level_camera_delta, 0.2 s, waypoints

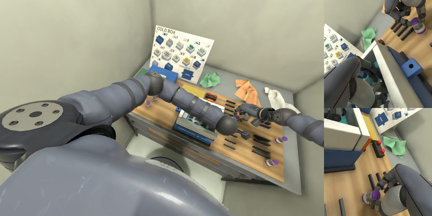R 442 612 292, 0 100 0, -32 0 95, 9, tips 15 28 124, 16 60 125, 6 44 72, -10 40 64, -21 39 58. L 249 573 263, -19 97 13, -44 3 -90, 30, tips 15 -24 124, 24 -69 125, 6 -69 125, -10 -41 63, -22 -40 57. Base. Camera 684, 0 87 50, 100 0 0

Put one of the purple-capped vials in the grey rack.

R500492501500500500491t501515496i502486495m500500497r500500497l501500498 L500492500t500500500i500500500m500501500r500500502l500500501 B500500500
